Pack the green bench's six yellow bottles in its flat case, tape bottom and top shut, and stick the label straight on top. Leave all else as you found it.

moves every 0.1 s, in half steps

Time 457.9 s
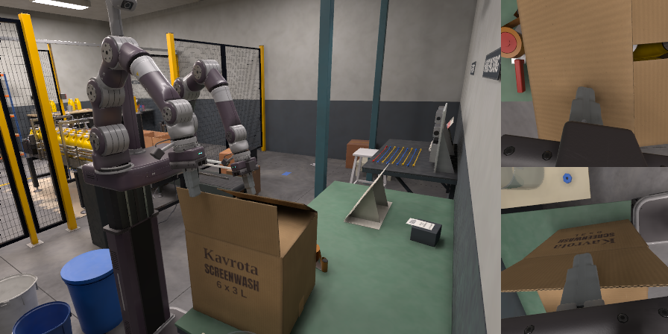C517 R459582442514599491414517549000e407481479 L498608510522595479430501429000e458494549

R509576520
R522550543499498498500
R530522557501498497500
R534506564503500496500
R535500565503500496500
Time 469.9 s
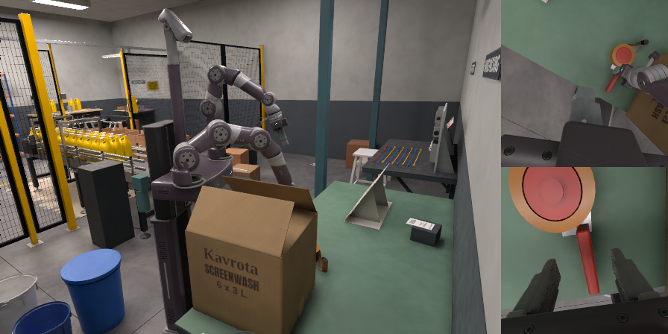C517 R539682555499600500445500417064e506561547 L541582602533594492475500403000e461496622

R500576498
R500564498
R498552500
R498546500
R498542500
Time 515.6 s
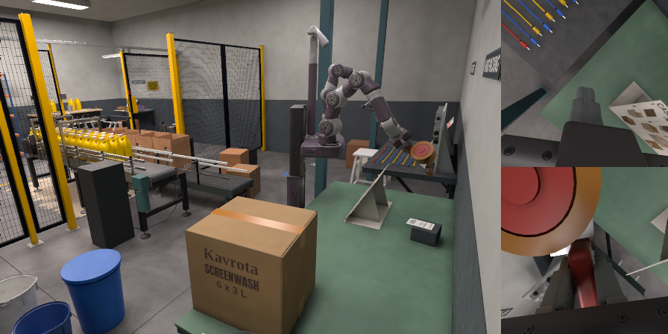C517 R711601635568568530428570504026e641508646 L723581766533594500500500400000e643493766

R500546405437538529500
R485536405440536532500
R470528409445536535500
R460518418453534535500
R453510430461532531500
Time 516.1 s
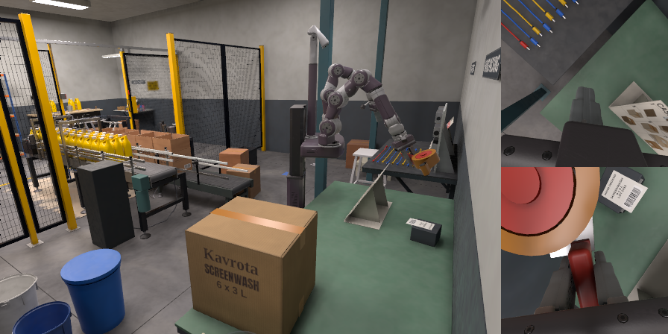C517 R705611612544587476411546504027e645506651 L723581766533594500500500400000e643493766

R445506442466528530500e518500506
R437502450474528527500e506506509
R430496463480528526500e496508509
R435490472481524522500e494504510 Le504496499
R448488483486518516500e496502507
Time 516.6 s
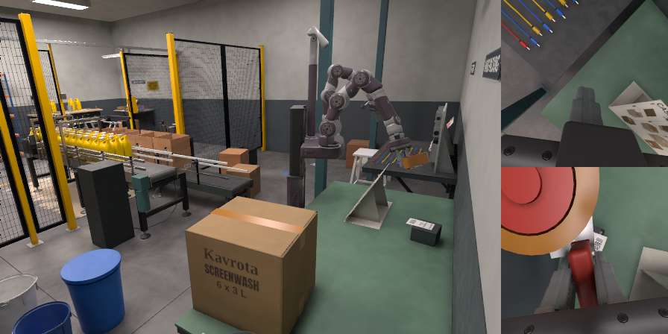C517 R690612601516587452406527519026e646506652 L723581766533594500500500400000e642494766

R468490490490512511500e501500502
R484494496e501502502
Re500502500
hold
hold
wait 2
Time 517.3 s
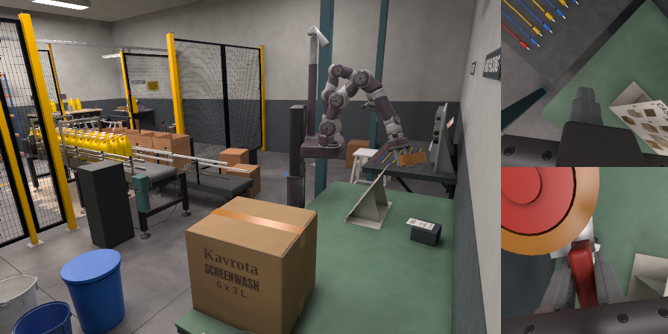C517 R687611600511586450406524522026e646506653 L723581766533594500500500400000e643494766

R499492502496500501500
hold
hold
R498494501
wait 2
R526526520502502499500
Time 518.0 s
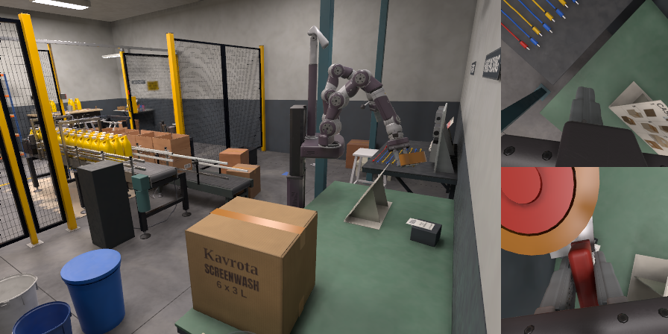C517 R687611600510586450405524522026e646506653 L723581766533594500500500400000e643494766

R556556541506502500500
R570572552511502501500
R568570554510502499500
R563568558510504499500
R559568561510504499500
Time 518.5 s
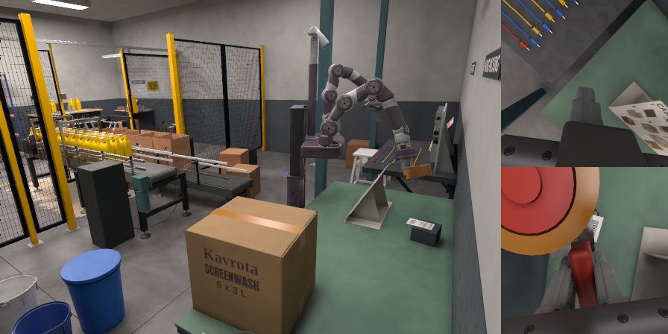C517 R704629612508590458406521527026e664518652 L723581766533594500500500400000e642494766

R556568564510502499500
R555568568511502501500
R556566570513502501500
R552568571513502501500
R548568574513500503500
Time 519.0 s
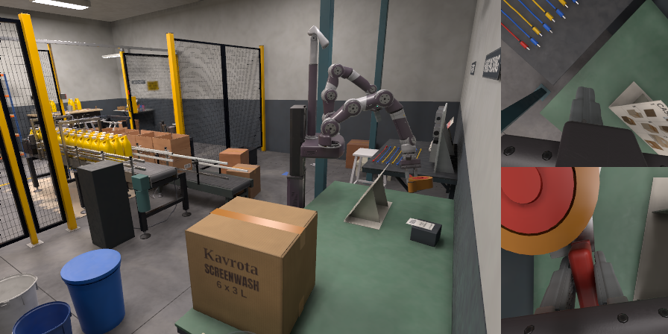C517 R718648630505595469407515532026e679534657 L723581766533594500500500400000e642493766

R545566577511500503500
R544566579511502503500
R540566581513502503500
R536566583513500503500
R535564584513500503500
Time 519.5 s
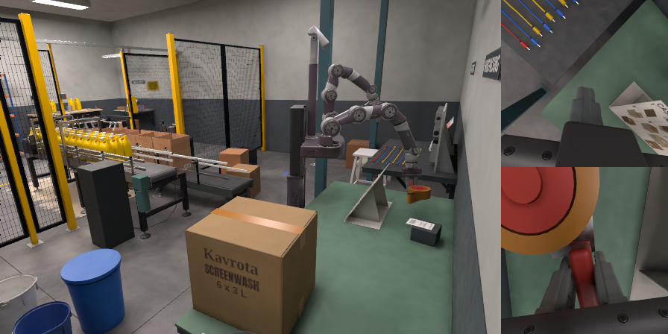C517 R730667650500598482406507535026e689553666 L723581766533594500500500400000e642493766

R531564585514500505500
R525568580514500505500
R517576558509500502500
R508580531
R501580512
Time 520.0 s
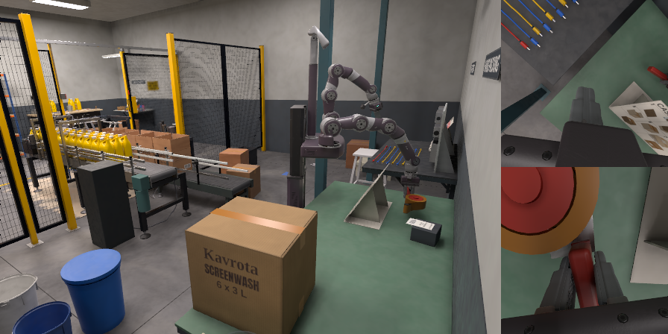C517 R736687667497600492406500535026e693576673 L723581766533594500500500400000e642493766

R499572502
R498556499
R498538499
R499518498
hold
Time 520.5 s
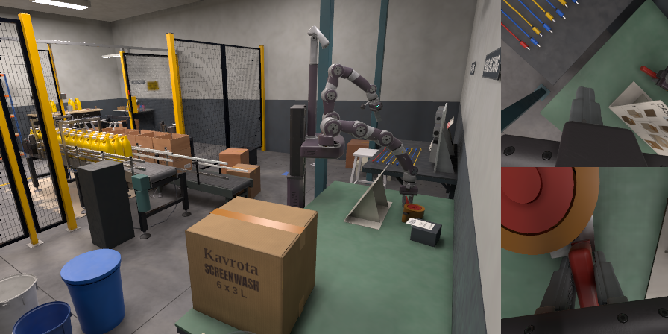C517 R736700668496599490406500535026e691591674 L723581766533594500500500400000e642493766

R500500500503500497500
hold
hold
R498496501498500501500
hold
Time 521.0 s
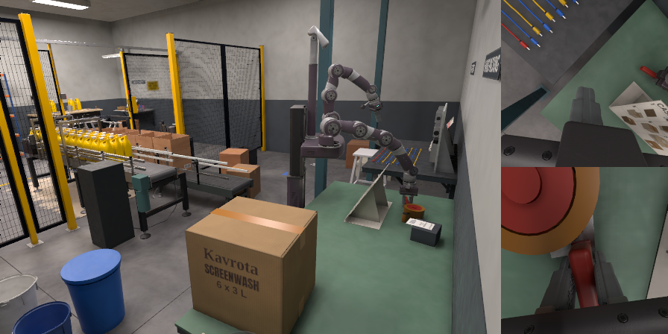C517 R736700668496599490406500535026e691592674 L723581766533594500500500400000e642494766

hold
hold
hold
R498498499500500500534
hold
hold
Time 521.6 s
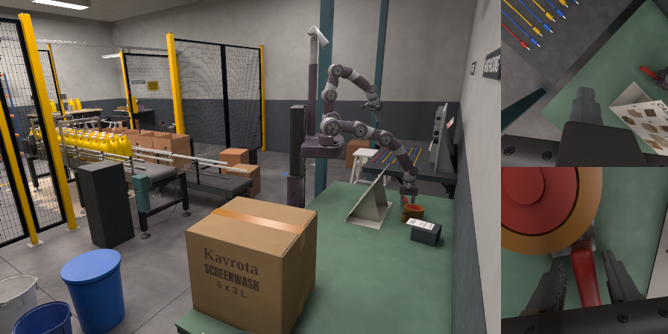C517 R736700668496599490407500535060e691592674 L723581766533594500500500400000e642493766

hold
R498490501502500499500
R498462501504500499500
R500434500
R500420500502500499500
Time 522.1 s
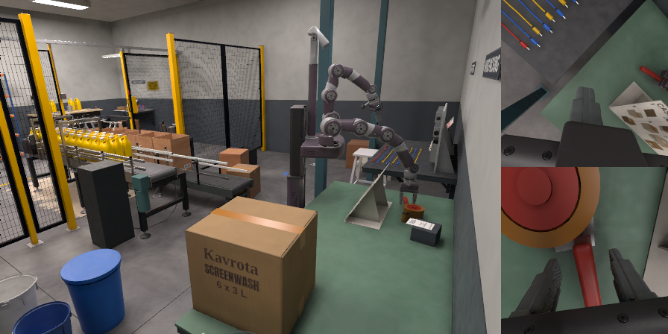C517 R736694668497600492406500535060e692583673 L723581766533594500500500400000e642493766

R496418501
R496416499
R496426499
R498456499
hold
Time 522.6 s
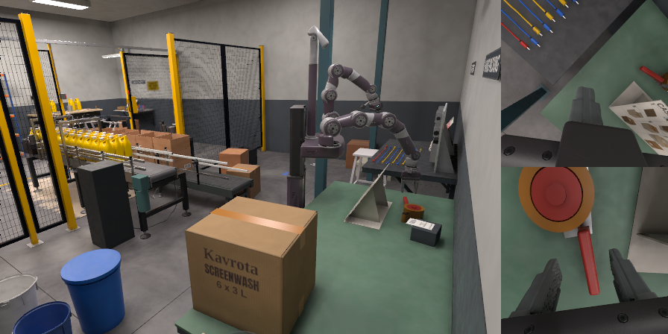C517 R736676668497600492406500535060e692565673 L723581766533594500500500400000e642493766

hold
hold
hold
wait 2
R498500499
hold
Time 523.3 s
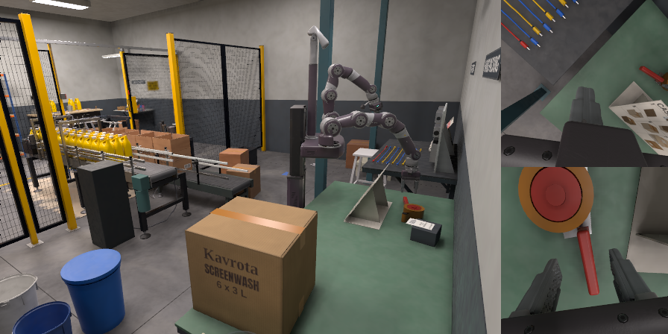C517 R736676668497600492406500535060e692565673 L723581766533594500500500400000e642493766

R498498499
hold
hold
R499498496499502498500
R503496487498506494500
R507494473497514488500
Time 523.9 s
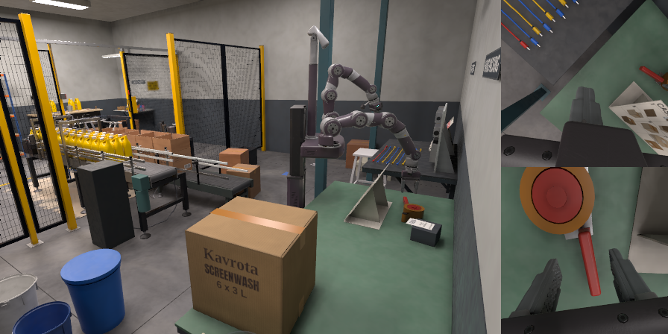C517 R736676666498600492407501537060e692565673 L723581766533594500500500400000e642493766

R512488460495522481500
R515484448495530474500
R520476441500536467500
R519470437506542461500
R514460443513546455500
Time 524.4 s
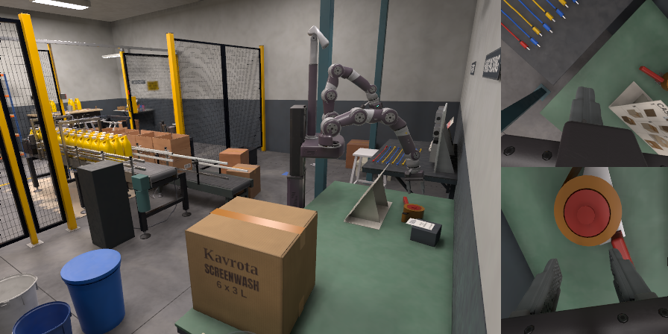C517 R741671653520597489425523562060e690557665 L723581766533594500500500400000e642493766

R509450454525550454500
R501442471539552452500
R500436484552558455500e473452451 Le502498499
R499434502565560458500e466462457
R498426509575562462500e465466462
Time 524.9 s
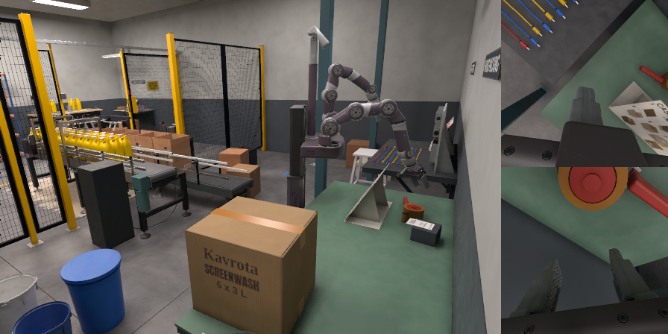C517 R742656646556583503475513596060e683544653 L723581766533594500500500400000e642493766

R493420514583560468500e468468463
R487412520590554472500e466470464
R481406524595548475500e464472466
R474404526596540481500
R469406525595532485500
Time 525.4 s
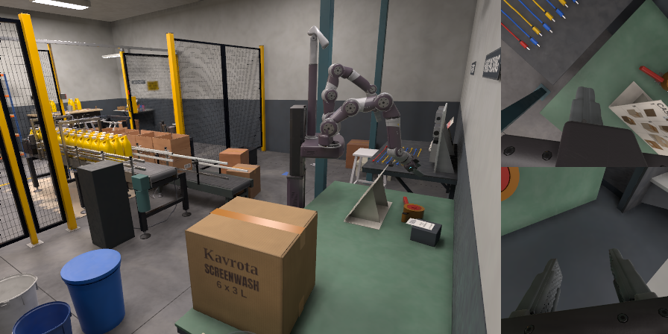C517 R738633651580554526516439577060e673535645 L723581766533595500500500400000e643493766

R467408523590524489500
R466414521585518492500
R468422519575512493500
R471434514563508494500
R474448511549504497500e480494493 Le502500499
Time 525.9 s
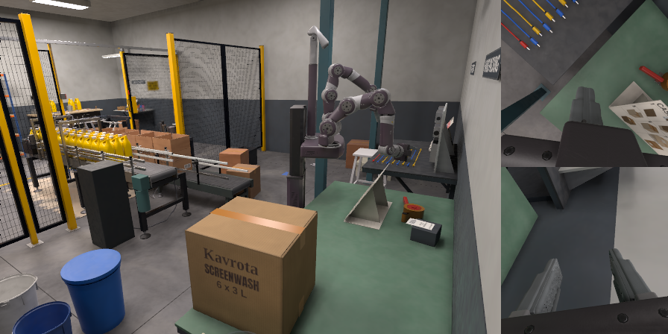C517 R730612655589524539519403515060e667530640 L723581766533594500500500400000e643493766

R482462509534502497500
R489478505520500497500
R495492503
R498498501502498499500
hold
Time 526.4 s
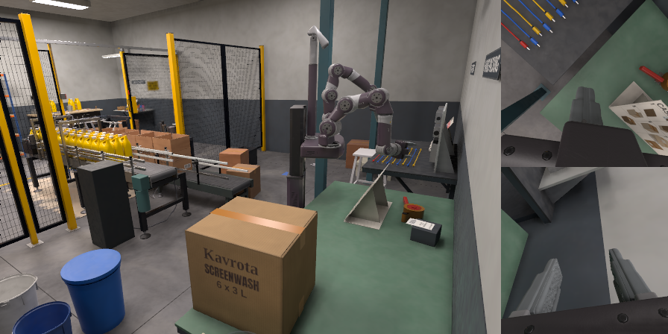C517 R727606656589516542518402498060e664530639 L723581766533595500500500400000e643493766

R498498501
hold
B499493496
B498482490
B496469483
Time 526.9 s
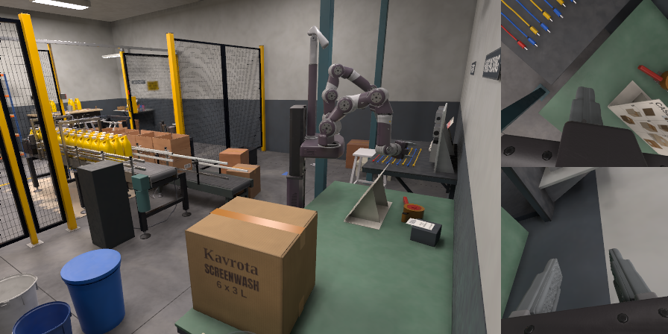C517 R726606653590516541518402499060e662530635 L723582764533595499499499400000e642493762

B494458477
B493448471
B492440467
B491436464
B490434464
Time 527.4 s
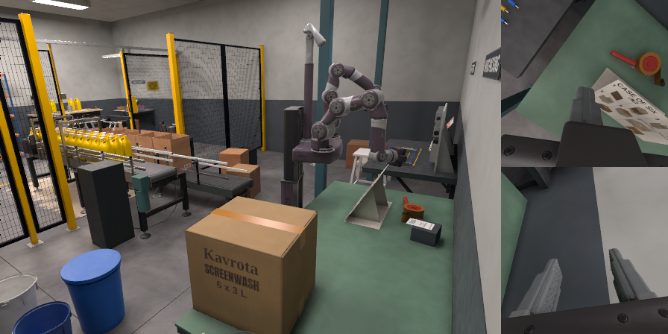C517 R706606615594516531518402496060e641530605 L714581724532595496488500401000e634493733

B490436464
B491440467
B492447470
B494456475
B496467482
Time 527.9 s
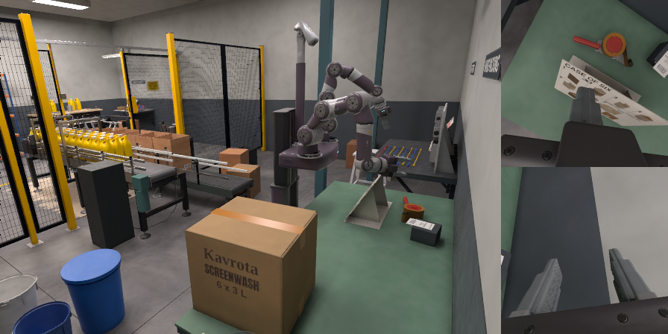C517 R679606577597516521517402494060e615530575 L700581685532594493477501403000e623493704

B498480489
hold
hold
hold
hold
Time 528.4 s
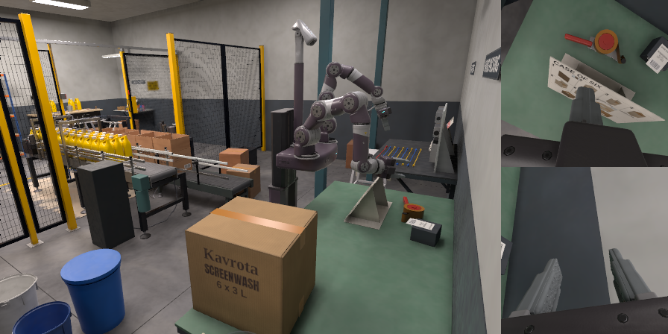C517 R675606572597516519517402494060e610530571 L699582680532595492475500403000e621493699

hold
hold
hold
hold
R506536515500500500480
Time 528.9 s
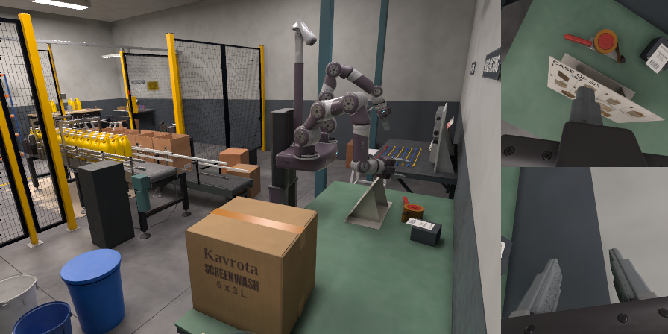C517 R675606571597516519517402494060e610530570 L698581679532594492475500403000e621493699

R514576524502500499500
R517596530
R516596528
R514594529499500498500
R513594532
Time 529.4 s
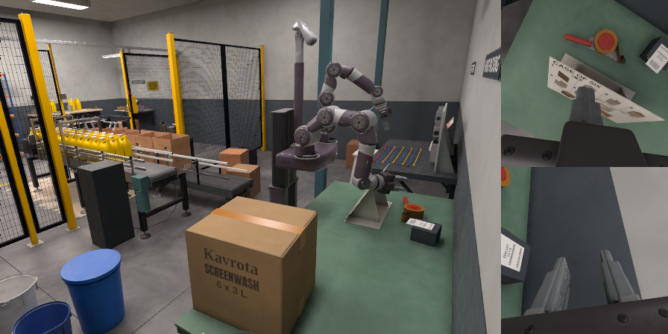C517 R680629578597515519516402493040e621552568 L699581679532594492475500403000e621493699

R513596532
R513596532
R513596532
R510596531
R510596531499502503500
